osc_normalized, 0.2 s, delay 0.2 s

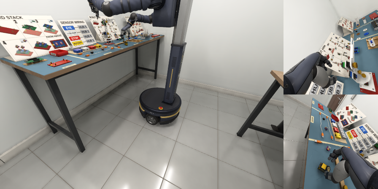R 443 59 921, 0 0 -100, 54 84 0, 38, tips 15 20 124, 24 73 125, 6 73 125, -10 40 66, -22 39 59. L 703 158 1115, 16 -21 -96, -55 79 -26, 20, tips 15 -23 124, 15 -71 125, 6 -43 74, -10 -40 66, -22 -40 60. Base. Camera -370 1203 1127, 39 -73 -55, -88 -48 2

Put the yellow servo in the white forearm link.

[0.000, 0.000, -0.068, 0.000, 0.000, 0.000, 0.33, 0.003, 0.015, -0.003, 0.000, -0.010, 0.000, 0.000, -0.006, 0.000, 0.000, -0.004, -0.006, 0.000, 0.000, 0.000, 0.000, 0.000, 0.000, 0.000, 0.000, 0.000, 0.60, 0.000, 0.000, 0.000, 0.000, 0.000, 0.000, 0.000, 0.000, 0.000, 0.000, 0.000, 0.000, 0.000, 0.000, 0.000, 0.000, 0.000, 0.000]
